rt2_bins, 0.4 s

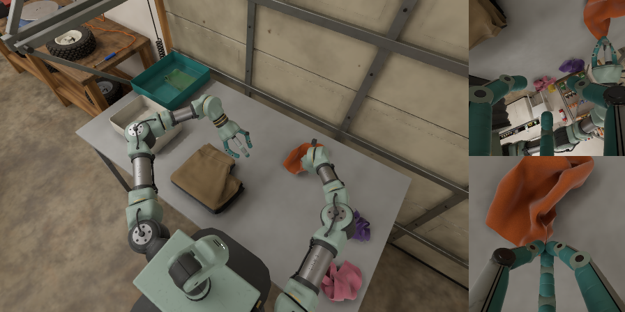R 730 -31 914, 40 11 -91, 1 -99 -12, 0, tips 0 -12 148, 6 3 149, -4 3 149. L 533 208 1061, 1 -71 -71, 100 1 0, 59, tips 0 38 147, 32 -18 147, -33 -19 147. Base. Camera 3 -133 1959, 45 33 -83, 59 -81 0

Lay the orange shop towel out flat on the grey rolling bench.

0 118 129 162 144 136 107 250 128 128 128 128 128 128 128 128 128 128 128 128 128 128 128 149 128 128 128 128 128 128 128 128 128 128 128 128
